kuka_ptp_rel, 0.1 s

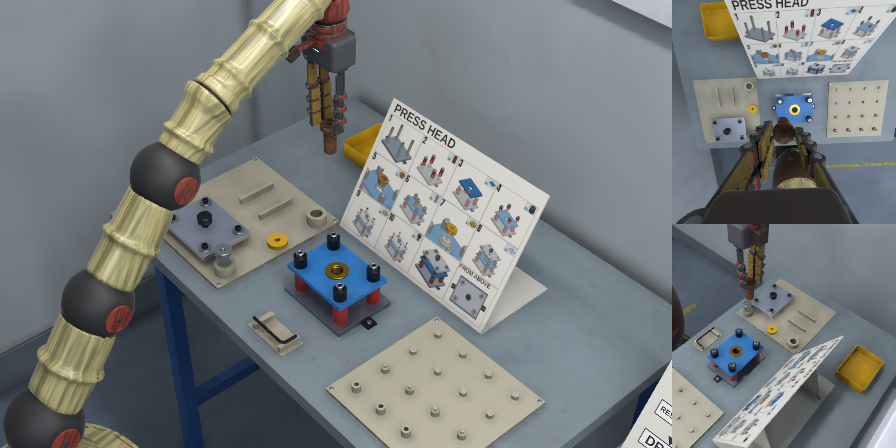R joints 7 38 -5 32 0 115 5, 685 -78 392, 0 0 -100, -21 -98 0, 34. Torso joints 49. Base. Camera -514 -1050 1470, 59 47 -65, 62 -79 -1

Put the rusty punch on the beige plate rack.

GRIP(26.3)
